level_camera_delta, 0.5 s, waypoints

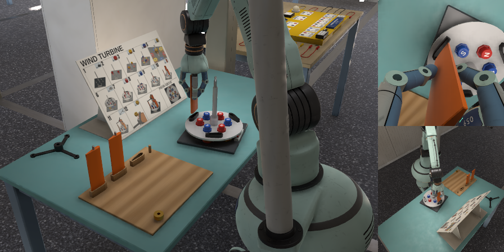R 16 573 1198, 0 100 0, 89 0 -46, 9, tips 0 -14 147, 10 6 144, -10 7 145. Base. Camera 713, 0 50 86, 100 0 0

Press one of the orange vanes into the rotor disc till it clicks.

R501502501501501500491t500519489i499490497m507485493 B500500500
